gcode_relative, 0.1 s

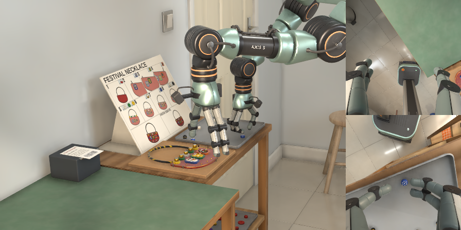R 179 -424 28, 0 0 -100, 95 31 0, 34, tips 0 -31 131, 12 20 131, -12 20 131. L 614 134 243, 0 0 -100, 0 -100 0, 126, tips 0 75 145, 12 -74 147, -12 -74 147. Base. Camera 1195 1283 699, -38 -88 -29, -91 41 -4

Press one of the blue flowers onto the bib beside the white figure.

T1 G91 G1 X0.0 Y0.0 Z0.0 A0.0 B0.0 C0.0 S26.2
T1 M100 (thumb) 0.0 2.7 0.3
T1 M100 (index) 0.0 -1.9 -0.2
